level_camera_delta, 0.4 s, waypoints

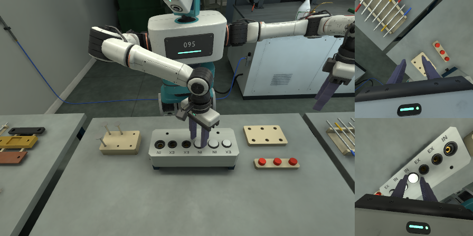R 46 518 394, 0 100 -1, -64 1 77, 44. L 497 437 486, 0 100 0, -56 0 -83, 55. Base. Camera 664, -5 71 71, 100 7 0

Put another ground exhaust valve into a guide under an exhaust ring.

R361487552 L500500500500500500500 B500500500
